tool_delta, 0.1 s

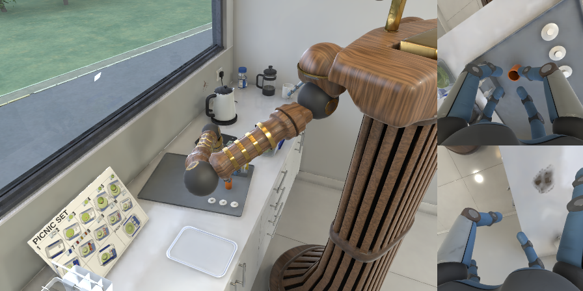R 581 933 1872, -1 100 -2, -7 2 100, 53, tips 0 -37 179, 146 0 158, 0 36 179, -146 0 157. L 29 1007 1193, 26 95 16, 3 16 -99, 52, tips 0 36 179, 36 0 179, 0 -36 179, -36 0 179. Base. Camera 1102, -1 57 82, 100 2 0

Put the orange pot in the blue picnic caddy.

R500500500500500500501t500500500i501500500m500500500r500500500 L496504522500500500501t500501500i501500500m500499500r499500500 B500500500
